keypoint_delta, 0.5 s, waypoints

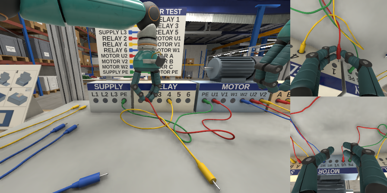R 310 35 241, 1 97 22, -100 1 0, 22, tips 0 -20 146, 12 19 147, -12 19 147. L 3 93 351, -2 100 2, -89 -1 -45, 7, tips 0 13 145, 12 -12 146, -12 -12 146. Base. Head 0 15. Camera 184, 0 26 97, 100 0 0

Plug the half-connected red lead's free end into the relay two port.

R500500500504501500495500499t500499500i500501500m500501500 L516528526508501516499501492t500490496i500507497m500507497 B500500500
